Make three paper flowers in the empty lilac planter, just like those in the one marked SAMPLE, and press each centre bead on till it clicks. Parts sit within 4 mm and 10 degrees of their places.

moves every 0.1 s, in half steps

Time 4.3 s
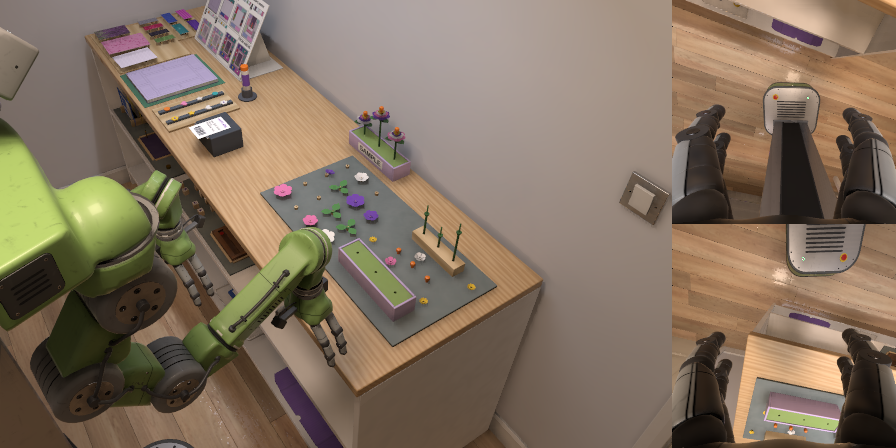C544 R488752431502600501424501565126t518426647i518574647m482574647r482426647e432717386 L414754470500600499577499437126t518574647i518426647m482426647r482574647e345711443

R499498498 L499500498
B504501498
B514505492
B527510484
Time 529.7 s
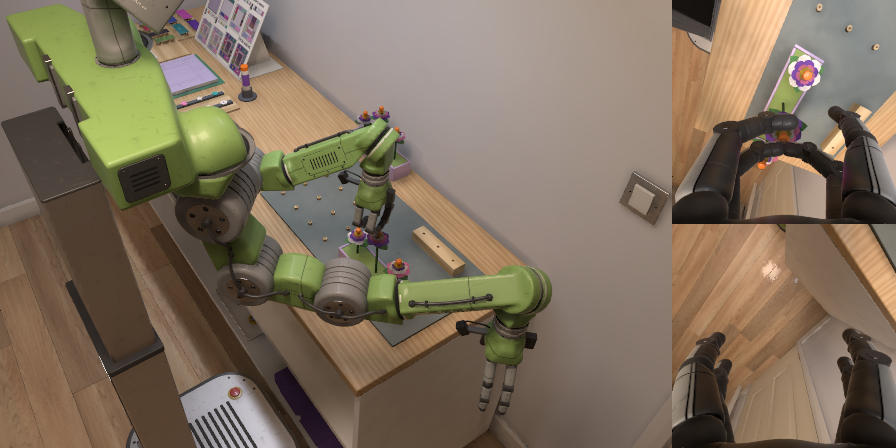C544 R578752410502600499520501598126t518426647i518574647m482574647r482426647e504707423 L523746503501600500551499586037t519558650i518506625m482494631r482506631e449706508

hold
hold
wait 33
L496500502
L495500504
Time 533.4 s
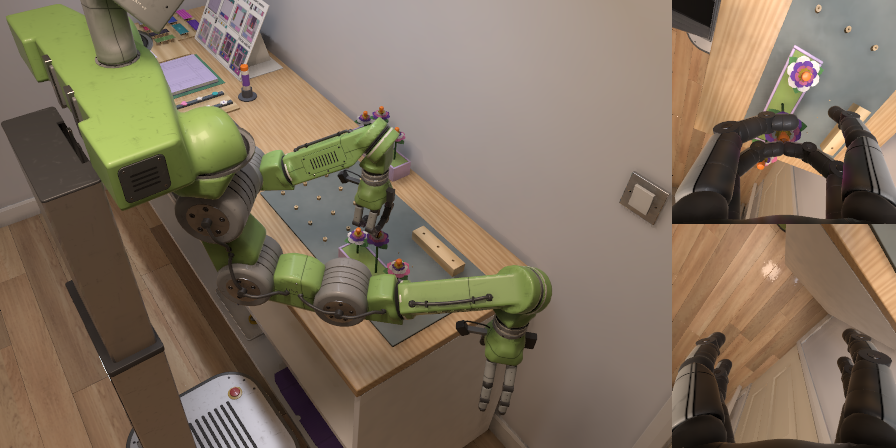C544 R578752410502600499520501598126t518426647i518574647m482574647r482426647e504707423 L523746504501600500551499586037t519558650i518506625m482494631r482506631e449706509

hold
hold
L496502499
L497502498
L498502496
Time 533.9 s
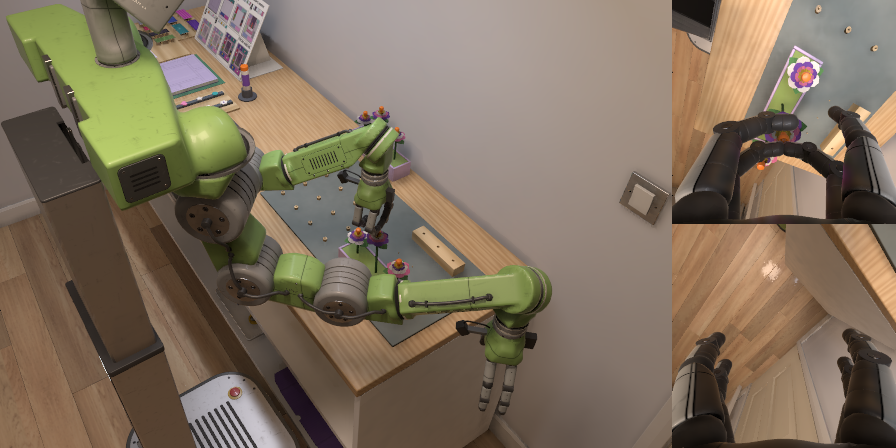C544 R578752410502600499520501598126t518426647i518574647m482574647r482426647e504707423 L523746504501600500551499586037t519558650i518506625m482494631r482506631e449707509

L498502493
L498502493
hold
L497502498
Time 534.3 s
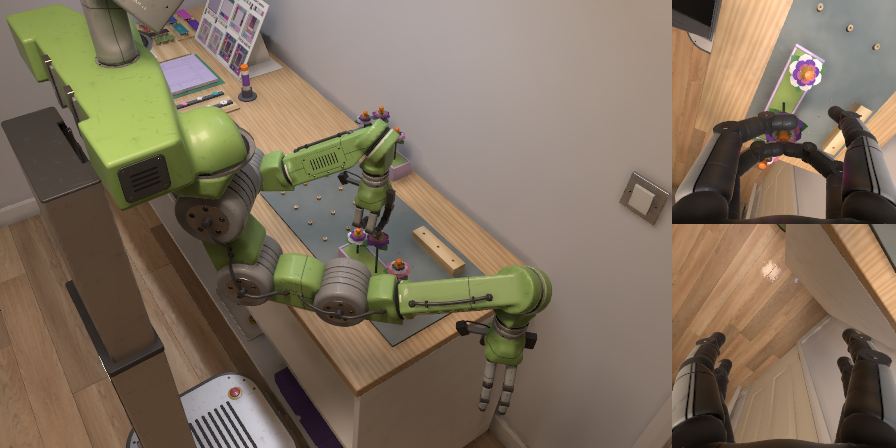C544 R578752410502600499520501598126t518426647i518574647m482574647r482426647e504707423 L523746503501600500551499586037t519558650i518506625m482494631r482506631e449706508

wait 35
L497500500
L499500502
hold
hold
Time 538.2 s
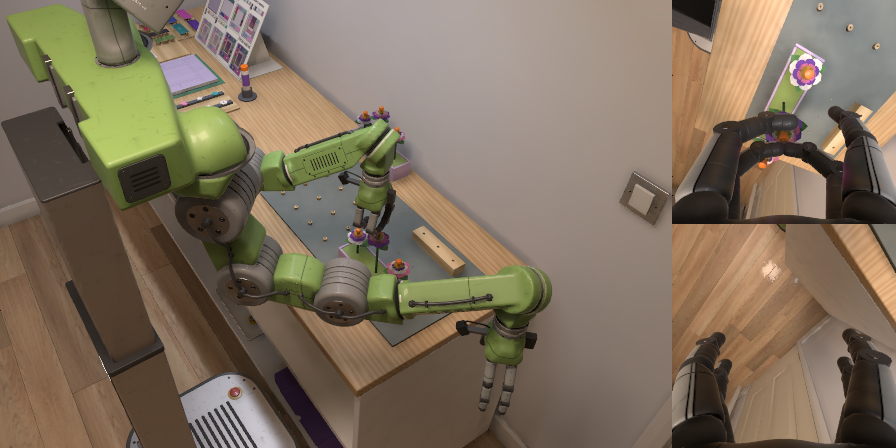C544 R578752410502600499520501598126t518426647i518574647m482574647r482426647e504707423 L523746503501600500551499586037t519558650i518506625m482494631r482506631e449706508

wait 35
L498502499
hold
L497500498
hold
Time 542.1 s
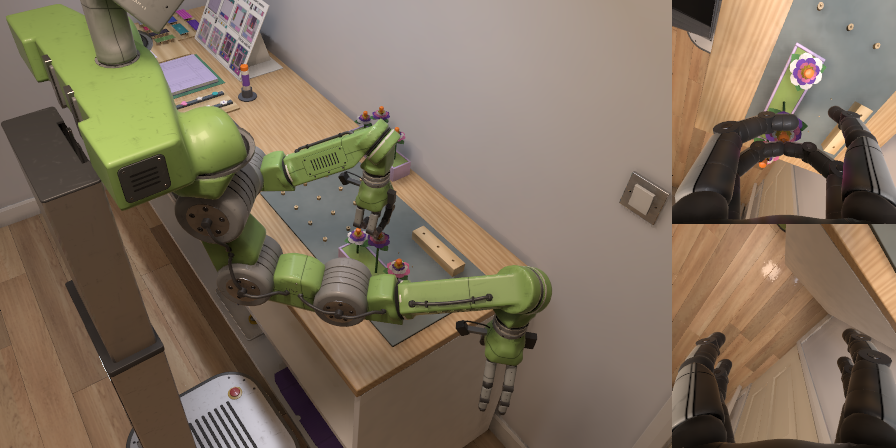C544 R578752410502600499520501598126t518426647i518574647m482574647r482426647e504707423 L523746502501600500551499586037t519558650i518506625m482494631r482506631e449706508

hold
hold
L497498500
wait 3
L497496500
hold
L496494502
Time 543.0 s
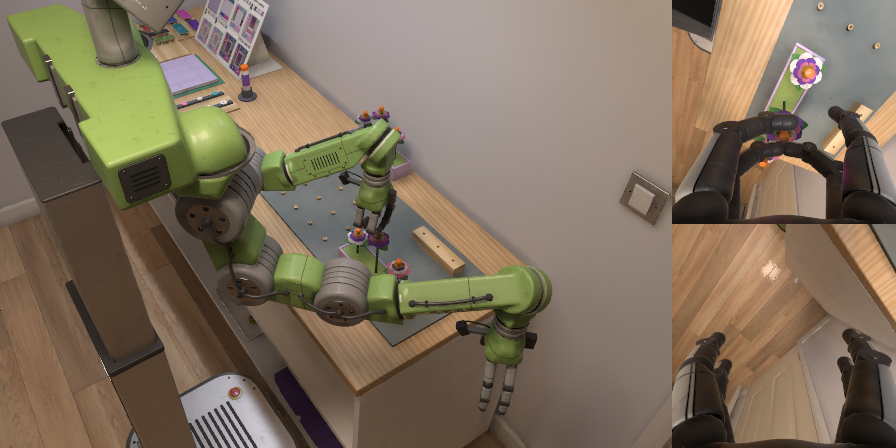C544 R578752410502600499520501598126t518426647i518574647m482574647r482426647e504707423 L523745502501600500551499586037t519558650i518506625m482494631r482506631e450706508

L496494502
L497494500
L497494500
L497494500
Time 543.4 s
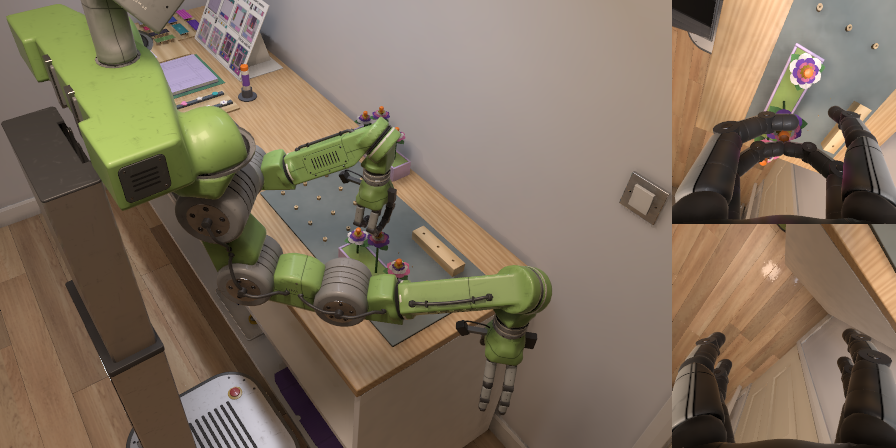C544 R578752410502600499520501598126t518426647i518574647m482574647r482426647e504707423 L523745502501600500551499586037t519558650i518506625m482494631r482506631e450705508

L497494500
hold
hold
hold
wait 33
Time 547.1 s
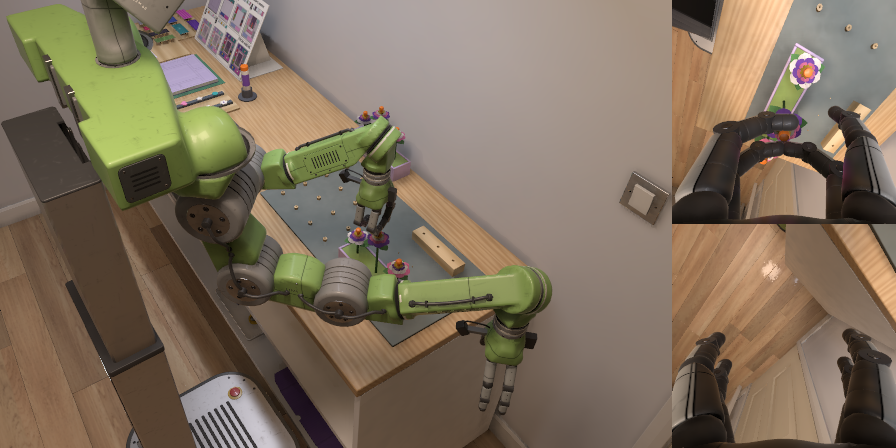C544 R578752410502600499520501598126t518426647i518574647m482574647r482426647e504707423 L523744502501600500551499586037t519558650i518506625m482494631r482506631e450705508

L497492500
L497484500t500491501i500505496m500517488r500483488
L495474504t500481501i500511491m500523482r500477482
L492470511t500482501m500524481r500476481
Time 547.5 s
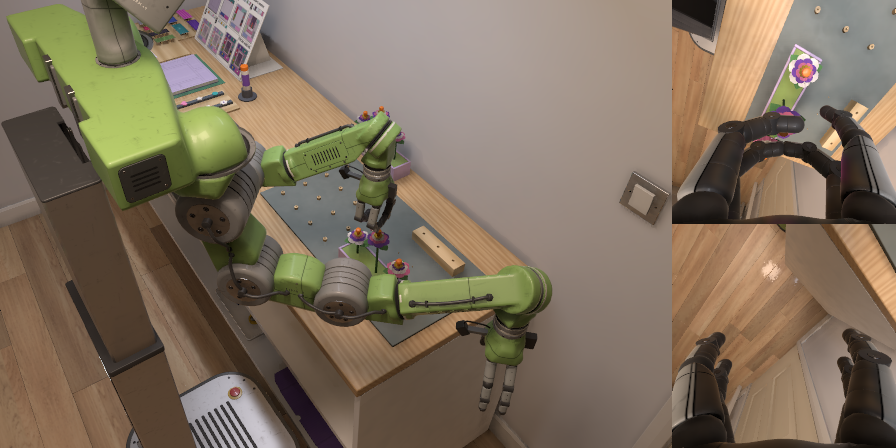C544 R578752410502600499520501598126t518426647i518574647m482574647r482426647e504707423 L523741503501600500551499586016t519545652i518513619m482494631r482505631e450703508

L481474533t500522495i500486509m500502500r500499500
L470484555t500525495r500499500
L460496575m500501500r500499500
L457502583t500502498i500481504m500490499r500510499
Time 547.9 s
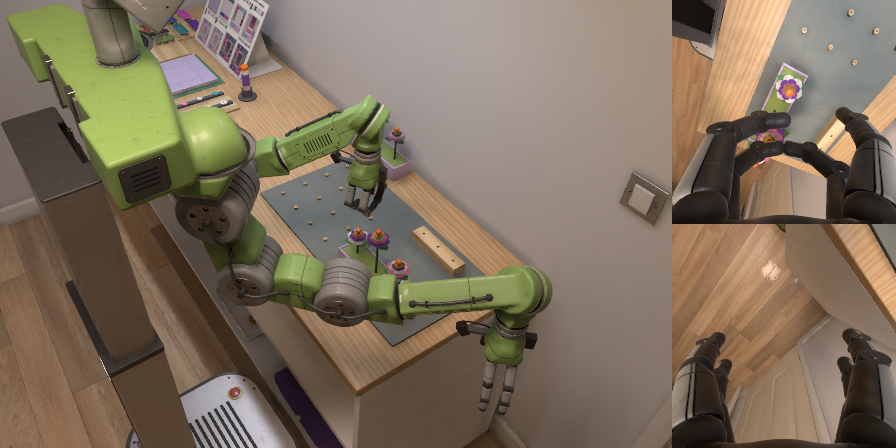C544 R578752410502600499520501598126t518426647i518574647m482574647r482426647e504707423 L518738515501600500551499586053t519566647i518497630m482493632r482507632e445701512

L456504584t500493500
L457504583t500492500i500482501m500484499r500516499
L456502581i500488500
L451504581i500484500m500485500r500515500
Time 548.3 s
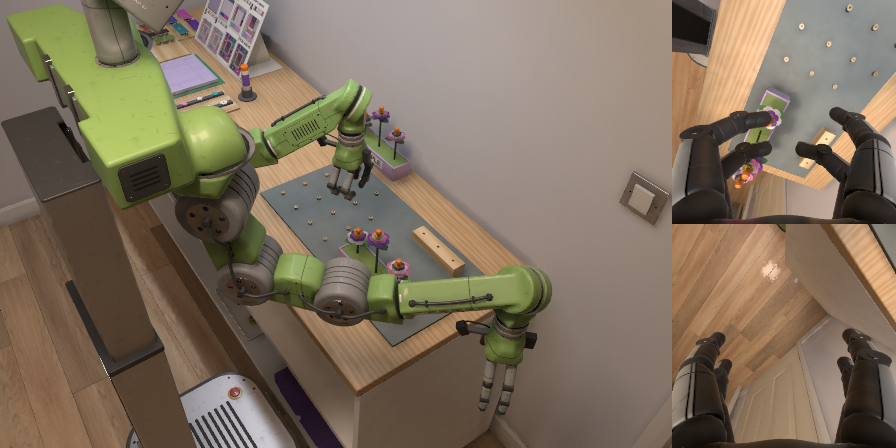C544 R578752410502600499520501598126t518426647i518574647m482574647r482426647e504707423 L509739532502600500551500586064t519558647i518478631m482478631r482522630e438702519

L448506581m500489500
L446508582i500485510m500485510r500515510
L447508580t500502501i500493509m500493509r500507509
L445508579t500501503i500498513m500498513r500502513
